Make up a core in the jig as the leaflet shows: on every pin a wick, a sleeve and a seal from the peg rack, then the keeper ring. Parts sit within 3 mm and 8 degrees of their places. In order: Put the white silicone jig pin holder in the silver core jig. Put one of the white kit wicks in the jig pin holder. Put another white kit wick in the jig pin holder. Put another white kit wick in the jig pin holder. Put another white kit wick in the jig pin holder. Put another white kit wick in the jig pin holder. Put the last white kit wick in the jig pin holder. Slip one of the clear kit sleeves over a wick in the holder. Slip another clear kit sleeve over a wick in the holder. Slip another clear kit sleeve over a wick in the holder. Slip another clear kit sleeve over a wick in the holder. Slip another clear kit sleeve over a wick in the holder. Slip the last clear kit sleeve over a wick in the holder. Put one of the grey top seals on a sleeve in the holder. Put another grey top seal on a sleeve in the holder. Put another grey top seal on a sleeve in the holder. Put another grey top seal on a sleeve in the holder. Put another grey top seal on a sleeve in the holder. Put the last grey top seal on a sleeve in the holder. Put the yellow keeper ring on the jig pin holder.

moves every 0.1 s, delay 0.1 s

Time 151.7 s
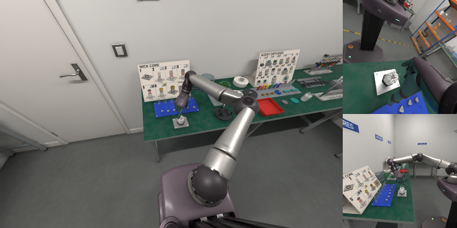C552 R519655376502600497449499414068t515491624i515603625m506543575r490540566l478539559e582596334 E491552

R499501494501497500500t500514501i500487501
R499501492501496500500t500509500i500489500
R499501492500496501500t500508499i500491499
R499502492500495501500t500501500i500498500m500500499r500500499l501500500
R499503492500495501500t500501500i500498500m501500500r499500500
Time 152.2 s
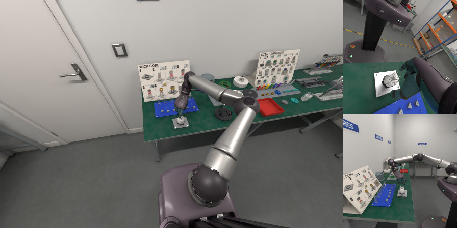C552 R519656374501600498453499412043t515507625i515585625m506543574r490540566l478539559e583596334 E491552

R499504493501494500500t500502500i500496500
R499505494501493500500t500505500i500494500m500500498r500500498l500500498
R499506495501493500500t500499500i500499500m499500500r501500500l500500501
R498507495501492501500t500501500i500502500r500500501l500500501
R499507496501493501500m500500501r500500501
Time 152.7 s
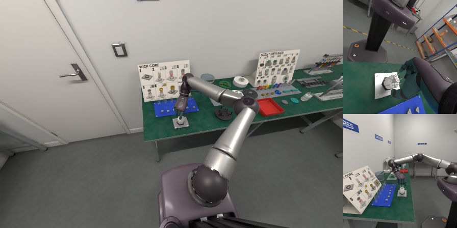C552 R518658372501600499462500408040t515508625i515583625m506543574r490540566l479539559e583597334 E491552

R499507497
R500507498500497500500
R500508498500497500500
R500508498
R500508499500498500500
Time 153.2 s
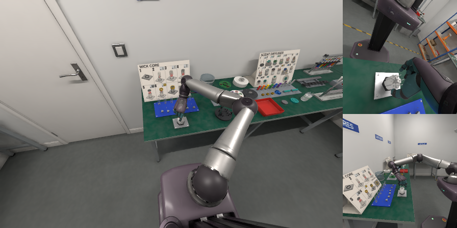C552 R518661371500600500467500406039t515509625i515584625m506543574r490540566l479539560e582598335 E491552

R500507499500498500500
R500507499
R499507499e500508502
R499507499501499500500
R499507499
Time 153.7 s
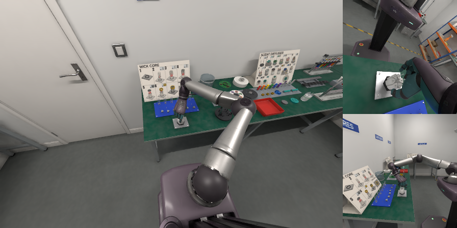C552 R518665371500600500469500405039t515509625i515584625m506543574r490540566l479539560e582601335 E491552

R499506499
R499504499
hold
hold
hold
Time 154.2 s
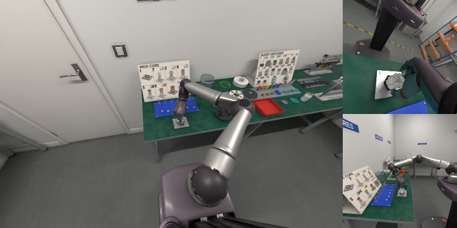C552 R518667371500600500469500405039t515510625i515584625m506543574r490540566l479539560e582602336 E491552

Rt500503500i500496500
Rt500510500i500495500
Ri500495500
Rt500503500i500495500
Rt500497500i500495500
Rt500499500i500499500l500500499
Rt500502500i500499500m500500499r500500499
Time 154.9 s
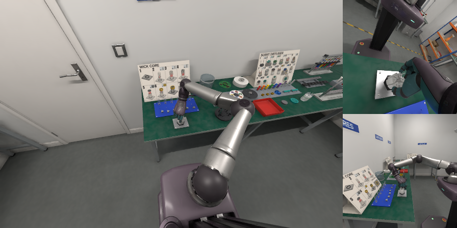C552 R518667371500600500469500405030t515514625i515576625m506543574r490540566l479539560e582602336 E491552

hold
Rm500500499r500500499
Rt500503500i500499500m500500499l501500499
hold
hold
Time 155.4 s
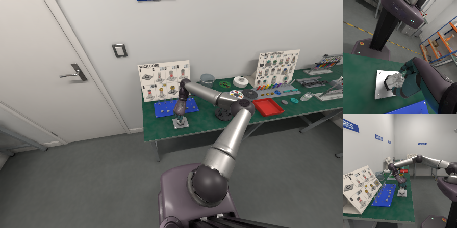C552 R518667371500600500469501405029t515516625i515576625m506543573r490540565l479539558e582602336 E491552

hold
Rt500502499
hold
hold
R499499499
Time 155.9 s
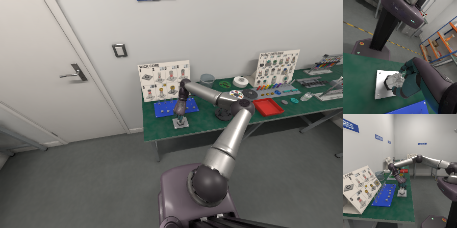C552 R518667371500600500469501405028t515516624i515576626m506543572r490540565l479539558e582602336 E491552

R499499499500501500500
hold
R499499500
R499499500500501500500
hold
